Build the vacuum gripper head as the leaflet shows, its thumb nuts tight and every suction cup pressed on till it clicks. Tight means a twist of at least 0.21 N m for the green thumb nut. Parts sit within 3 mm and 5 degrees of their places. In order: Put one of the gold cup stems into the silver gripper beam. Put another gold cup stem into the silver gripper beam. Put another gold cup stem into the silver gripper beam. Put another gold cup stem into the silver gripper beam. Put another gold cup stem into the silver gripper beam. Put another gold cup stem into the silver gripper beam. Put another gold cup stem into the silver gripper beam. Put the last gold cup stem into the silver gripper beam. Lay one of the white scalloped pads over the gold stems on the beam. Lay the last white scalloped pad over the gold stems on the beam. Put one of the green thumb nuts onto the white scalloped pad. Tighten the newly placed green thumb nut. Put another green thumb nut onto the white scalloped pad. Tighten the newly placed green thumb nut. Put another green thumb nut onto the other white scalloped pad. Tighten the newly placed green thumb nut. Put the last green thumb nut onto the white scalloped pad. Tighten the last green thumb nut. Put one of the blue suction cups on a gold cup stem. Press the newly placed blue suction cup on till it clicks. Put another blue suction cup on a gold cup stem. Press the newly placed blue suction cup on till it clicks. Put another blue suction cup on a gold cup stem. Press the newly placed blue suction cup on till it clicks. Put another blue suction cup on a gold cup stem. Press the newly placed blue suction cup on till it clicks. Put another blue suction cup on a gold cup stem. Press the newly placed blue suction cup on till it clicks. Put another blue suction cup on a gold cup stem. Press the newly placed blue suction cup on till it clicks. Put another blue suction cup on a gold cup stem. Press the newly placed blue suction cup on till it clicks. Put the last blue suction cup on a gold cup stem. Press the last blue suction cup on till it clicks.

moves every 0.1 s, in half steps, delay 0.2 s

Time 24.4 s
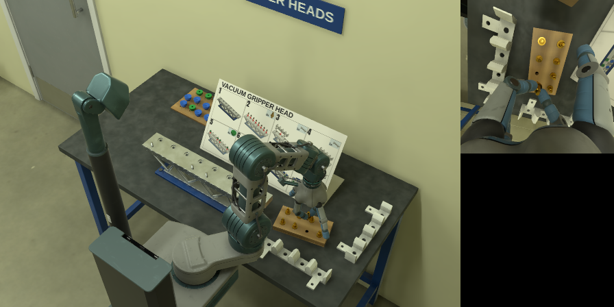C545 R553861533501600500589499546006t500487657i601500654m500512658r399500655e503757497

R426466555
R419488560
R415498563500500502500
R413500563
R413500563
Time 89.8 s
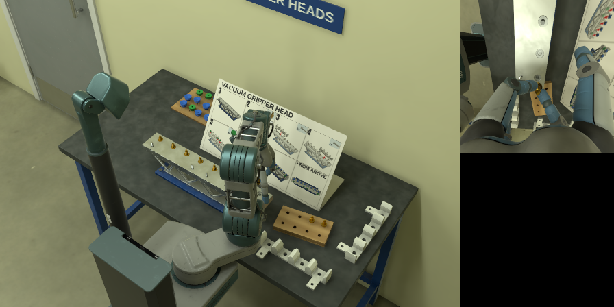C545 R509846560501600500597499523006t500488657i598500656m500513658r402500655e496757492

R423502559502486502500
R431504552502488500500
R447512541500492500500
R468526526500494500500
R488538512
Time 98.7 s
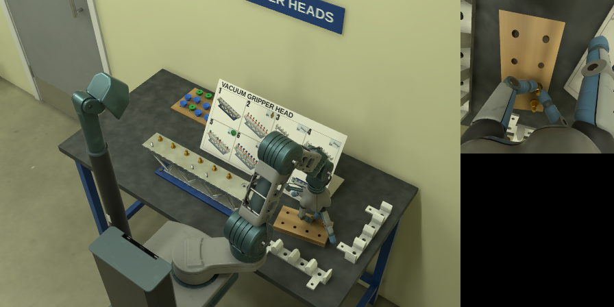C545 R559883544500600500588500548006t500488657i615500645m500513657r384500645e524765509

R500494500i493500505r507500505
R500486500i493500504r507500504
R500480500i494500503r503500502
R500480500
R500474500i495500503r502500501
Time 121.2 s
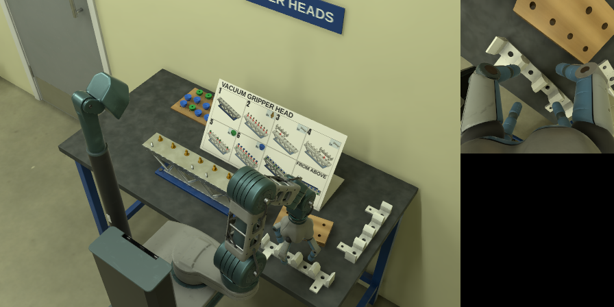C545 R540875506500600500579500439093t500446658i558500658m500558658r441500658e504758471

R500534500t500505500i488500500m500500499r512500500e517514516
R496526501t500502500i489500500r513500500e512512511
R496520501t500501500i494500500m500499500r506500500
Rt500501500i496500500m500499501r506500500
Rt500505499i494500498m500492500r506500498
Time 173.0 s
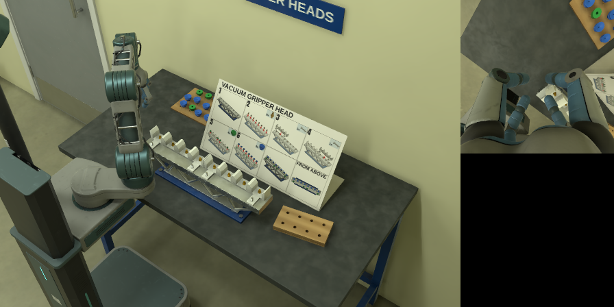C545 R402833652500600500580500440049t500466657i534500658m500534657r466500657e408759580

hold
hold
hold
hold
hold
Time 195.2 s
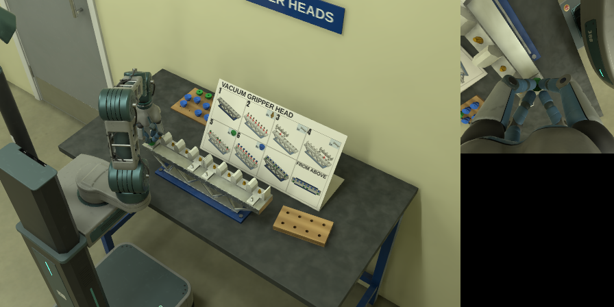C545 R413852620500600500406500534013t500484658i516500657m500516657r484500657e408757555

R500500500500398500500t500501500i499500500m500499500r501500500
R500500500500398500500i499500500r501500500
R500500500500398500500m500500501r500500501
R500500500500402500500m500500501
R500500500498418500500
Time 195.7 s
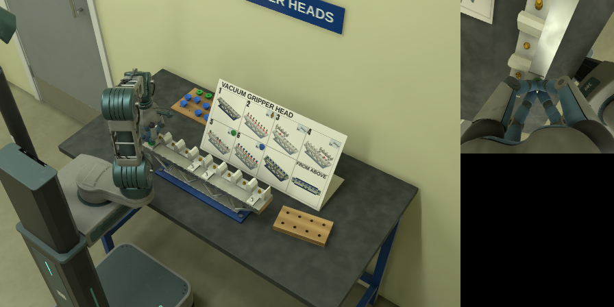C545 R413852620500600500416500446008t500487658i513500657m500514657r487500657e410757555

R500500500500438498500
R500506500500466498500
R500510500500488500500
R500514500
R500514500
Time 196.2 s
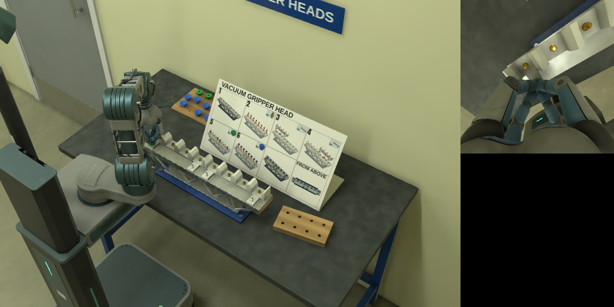C545 R413853620500600500457500410008t500487658i513500657m500514658r487500657e411757555

R500514500m500499500
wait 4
R500514500500524500500e493502507
R500514500500552500500e491502506
R500514500500580500500e493502507
R500514500500598500500m500499500
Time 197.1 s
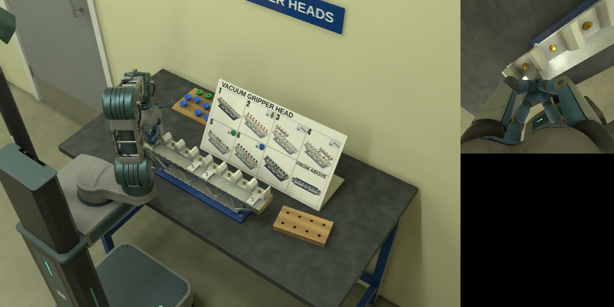C545 R413853620500600500453500412008t500487657i513500657m500514657r487500657e410757555

R500514500500608500500
R500514500500610500500m500498500
R500514500500612502500
R500514500500612502500
R500514500500610502500e491506506
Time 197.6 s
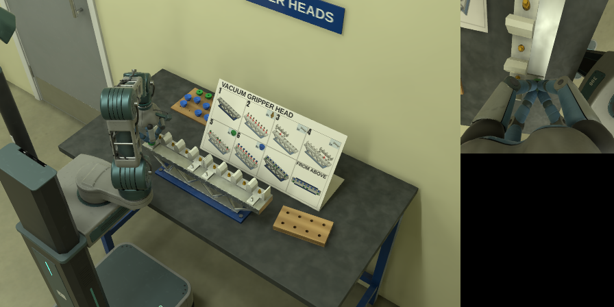C545 R413853620501600501403501477007t500487658i513500657m500513657r487500657e409757555

R498514500498610500500
R498514500500610500500
R498514500500610502500m500500501
R498514500500610502500t500501500i500500501
R498514500500610502500m500501500
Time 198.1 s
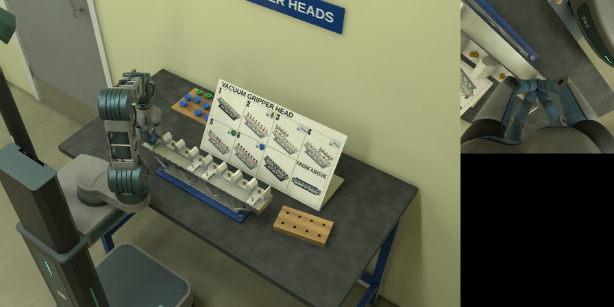C545 R413854620501600500427501568006t500487657i513500657m500512657r487500657e407757555

R498514500500612502500
R498514500500612500500
R498514500500610500500
R498514500500610500500
R498512500500610502500t500499500e507498505
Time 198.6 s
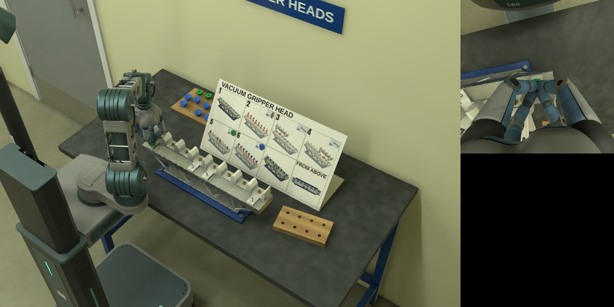C545 R413854620501600500517500599005t500488657i512500657m500512657r487500657e406758556

R498512500500610500500i502500500e507498503
R500512500500610500500i502500501
R498512500500612500500r500500501
R498512500500610500500t500499501i502500501
R498512500500610500500i503500501m500501501
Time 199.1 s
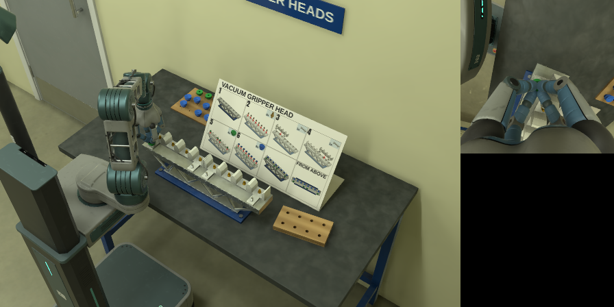C545 R413854620501600500591499541006t500488657i512500657m500512657r487500657e407758556

R498512500502610500500e504498503
R498512500502610500500e506498503
R498512502500610500500i502500501
R498512502500608500500
R498512502500592500500t500498501
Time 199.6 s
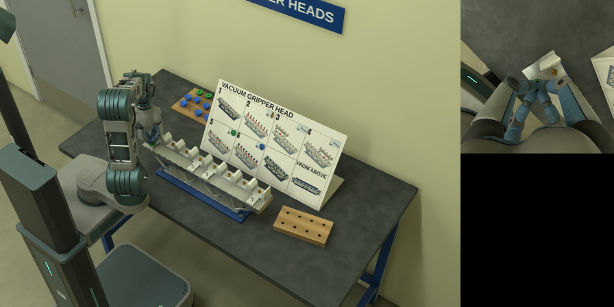C545 R413854620500600500585500447006t500488657i513500657m500513657r487500657e407758555

R498512502500570500500r499500501
R498512502500540500500
hold
hold
Ri501500501
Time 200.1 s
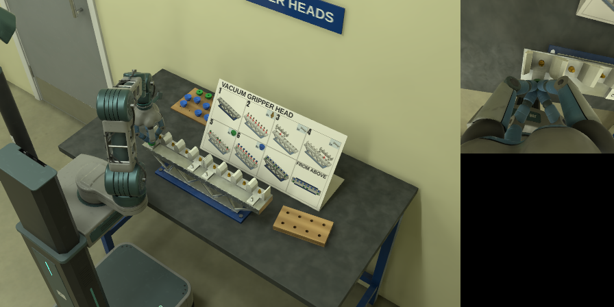C545 R413854620500600500530499405006t500488657i513500657m500513657r488500657e406758556

Rr498500501
Rt500497502i501500502m500502501
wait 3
R498504500t500497501
R498496500500496502500t500491501i507500501m500507500r493500501
R498496500500476502500t500484500i516500500m500512500r488500500
R500498500500452500500t500488499i513500499m500510499r490500499
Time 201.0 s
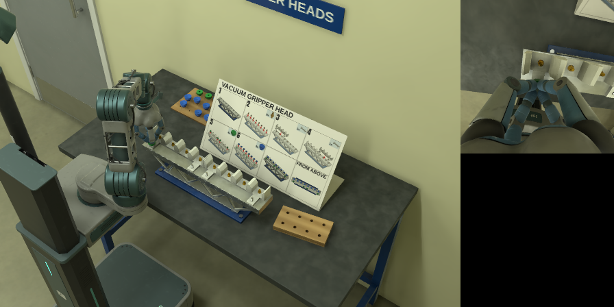C545 R413853620501600500530500404009t500486658i513500658m500514658r486500658e406758555

R500500500500424500500t500495499i507500499
R500500502500404500500t500501500i501500499m500502500
R500500500500394500500t500502500
R500500500500392500500i499500500
R500500500500392500500i499500500
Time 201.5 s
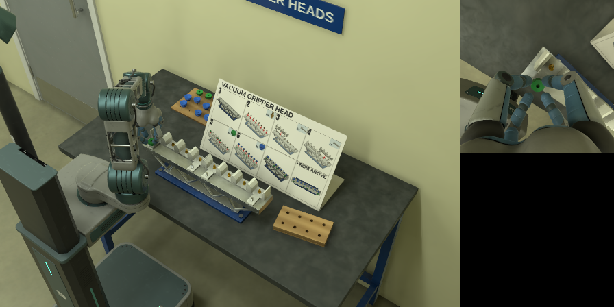C545 R413853620500600500579500439031t500474658i526500658m500525657r476500657e407757555

R500500500500392500500
R500500500498392500500
R500500500498392500500e499500504
R500500500500392500500e498500502
R500500500500392500500e502500500
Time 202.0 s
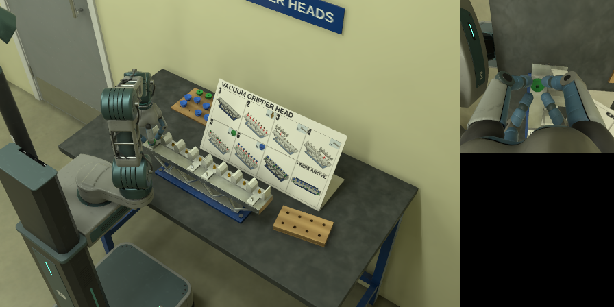C545 R412853620500600500595500532031t500475658i525500658m500525658r475500657e409757555

R500502502500390500500
R500502502498390500500
R500500500500392500500
R500500498500392500500
R500500500500392500500
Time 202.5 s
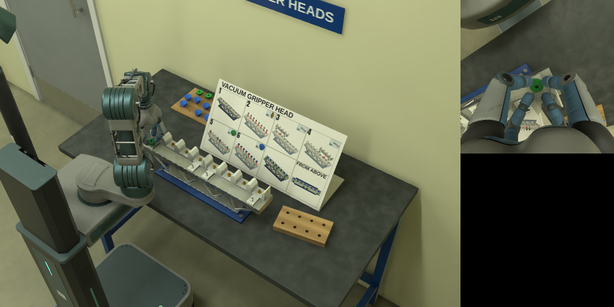C545 R412853620500600500525500597031t500475658i525500658m500525658r475500657e410757555

R500500500500392498500
R500500500500392498500
R500500500498392500500
R500500500498392500500
R500500500500392500500
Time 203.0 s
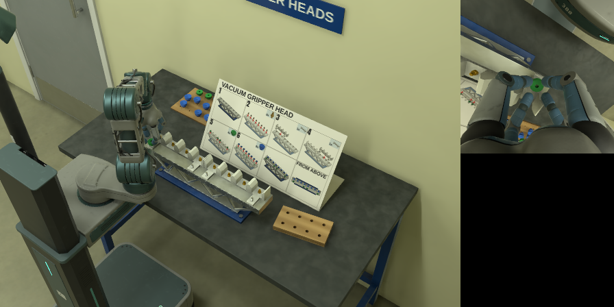C545 R413853620500600500434500575031t500475658i525500658m500525658r475500657e411756555

R500500500500392500500
R500500500500392500500
R500500502500392500500
R500500500500392498500
R500500500500392498500
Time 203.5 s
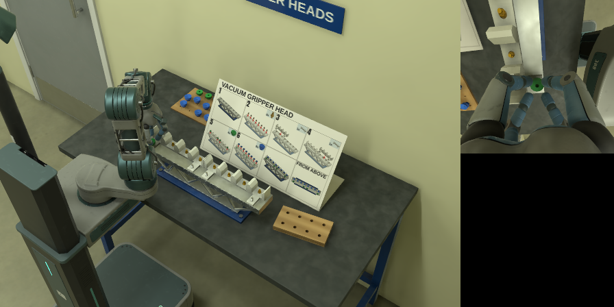C545 R413853620500600500401500487031t500475658i525500658m500525658r475500657e412756555

R500500500500394500500
R500500500500412500500
R500500498500434500500
R500500500500462500500
R500500500
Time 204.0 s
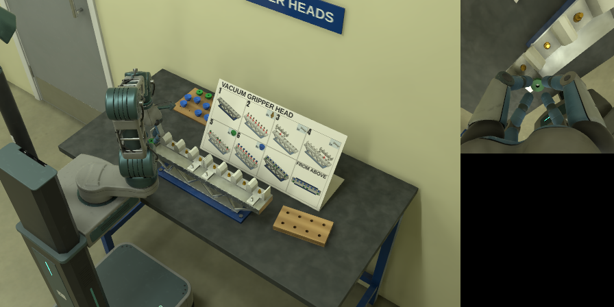C545 R413853620500600500448500415031t500475658i525500658m500525658r475500657e412757555

hold
hold
hold
Rt500512500i488500500m500488500r511500500
hold
Rt500503499i496500499m500496499r503500499
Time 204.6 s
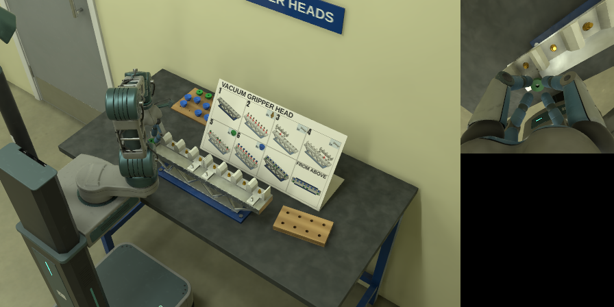C545 R413853620500600500458500409030t500475658i524500658m500524658r476500657e412757555

Rt500510495i485500492m500484492r515500493
Rt500504499i495500498m500495498r504500499
Rt500510496i486500494m500486494r513500494
Rt500513493i480500489m500480488r519500489
Rt500515491i478500486m500478485r521500486
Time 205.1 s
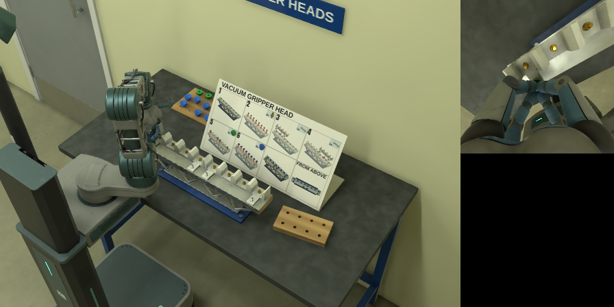C545 R413853620500600500458500409004t500488656i512500655m500511656r488500655e412757555

Rt500499501i501500500m500500501r499500501
Rt500503498i493500496m500493496r506500497
R500502500t500508496i486500492m500486492r513500493
R500508500t500508496i486500493m500486492r513500493
R500512500i488500494m500488493r511500494
R500512500t500506497i489500494m500489494r510500495
R500510500500512500500t500503498i493500496m500493496r506500497
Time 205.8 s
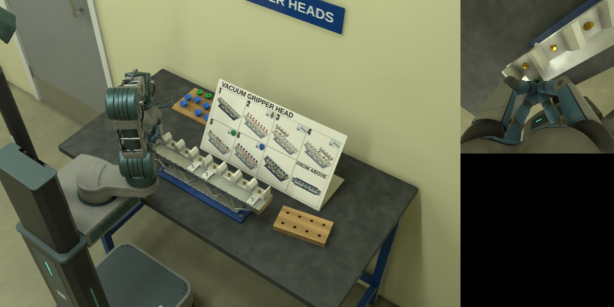C545 R413854620500600500458500409002t500489656i510500655m500510656r490500655e412757555

R500510500500536500500
R500510500500564500500
R500510500500590500500t500505498i491500496m500491496r508500496
R500510500500606500500t500506497i489500494m500489494r510500494
R500510500500610500500t500507497m500488494
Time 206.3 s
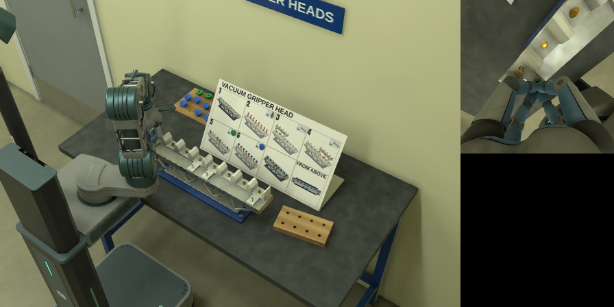C545 R413854620500600500431500428002t500489655i510500655m500510655r489500655e412757556

R500510500498610500500e493498507
R500510500498610502500t500506497m500489494r510500495e490498508
R498510498500612500500
R498510498500610500500i490500495m500490495r509500495
R498508498500610500500
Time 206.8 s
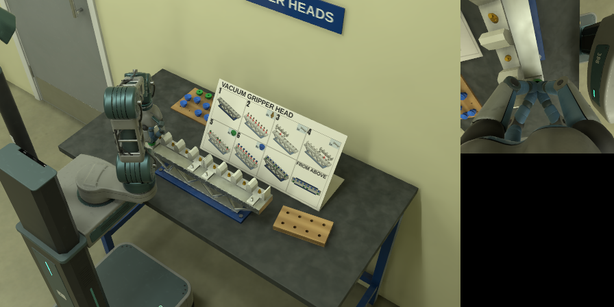C545 R413854620500600500402500518001t500490655i510500655m500510655r489500655e411756556

R498508498500610502500
R498508500500610502500
R498508500500610502500i491500495
R498508500500612500500
R498508500500612500500r508500495
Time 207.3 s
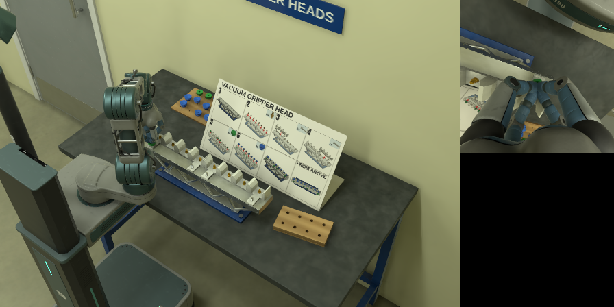C545 R413854620500600500461500592001t500490655i510500655m500510655r489500655e411756556

R496508499500610502500
R496508499500610502500e491502504
R498508500500610500500t500505498e489502504
R498508500500610500500i490500495r509500496e491502502
R500508500500610502500
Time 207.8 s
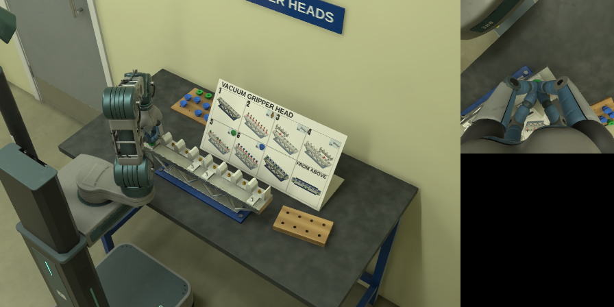C545 R413854620500600500556500583001t500490655i510500655m500510655r489500655e410757556

R500508500500610502500
R498508498500612500500i491500495
R498508498500612500500m500491496r508500496
R498508498500610500500t500504498i492500496r507500496
R498508498500610500500m500492496
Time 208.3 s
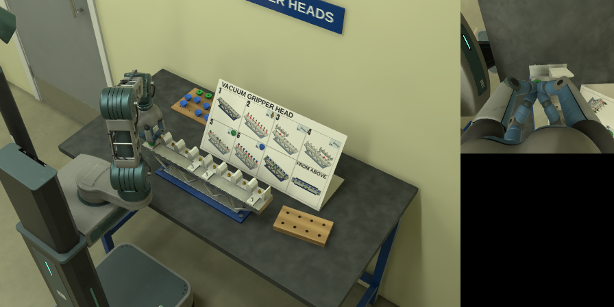C545 R413854620500600500600500498001t500490655i510500655m500510655r489500655e408757556

R498508498500610500500i493500496
R498508498500610500500t500503498m500493496e487506502
R498508498500600502500r506500497
R498508498500582502500
R498508500500554500500t500505498i491500496m500491496r508500496
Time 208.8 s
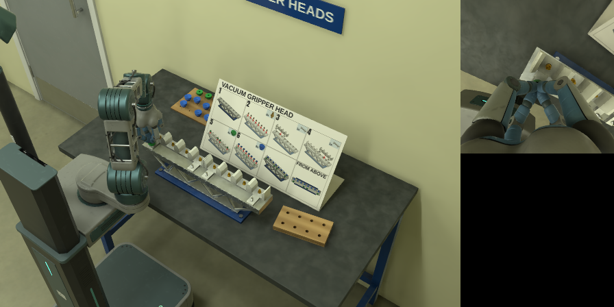C545 R413854620501600500554500416002t500489655i511500655m500510655r489500655e407758556

R498508500500526500500t500506498i489500495m500489495r510500495
Rt500506497i489500494m500489494
hold
Rt500497502i503500502m500503502r496500502
Rt500500501i499500500m500499500r501500500
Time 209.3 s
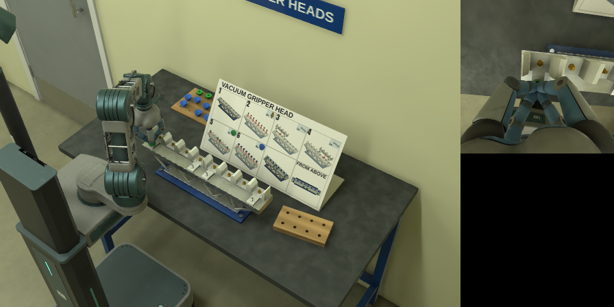C545 R413854620500600501524501403003t500489656i511500656m500511656r488500656e406758555

Rt500503499i494500497m500494497r505500497
R500508498t500504498i492500496m500492496r508500496
R500502498i493500497m500493497r507500497
R499496496498496500500t500503498i494500497m500494497r505500497
R498494498498476500500t500503499r505500498
R500496500500450500500t500498501i502500501m500502501r498500501
R500498500500422500500r498500502
R500500500500402500500
R500500500500392500500
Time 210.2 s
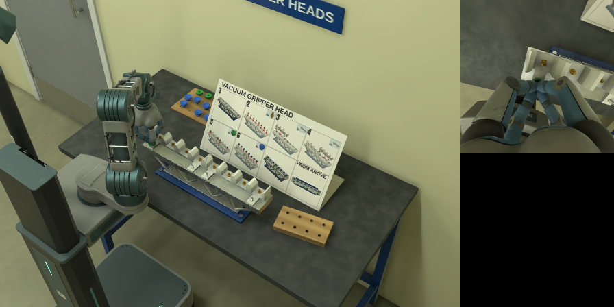C545 R413854620500600500547500412005t500488657i512500657m500512657r488500656e406758555

R500500500498390500500
R500500500498390500500
R500500500500390500500
R500500500500390500500e500500500
R500500500500392500500e500500502
